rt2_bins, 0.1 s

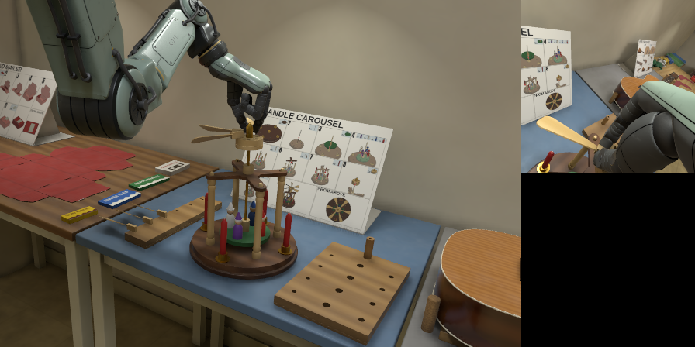R 642 55 299, 14 -2 -99, 42 -91 7, 0, tips 21 45 149, 22 67 150, 8 54 75, -13 51 67. Base. Camera -186 -415 527, 83 44 -34, 49 -87 7

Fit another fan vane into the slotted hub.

0 128 129 128 128 128 134 254 128 128 128 128 128 128 128 128 128 128 128 128 128 128 128
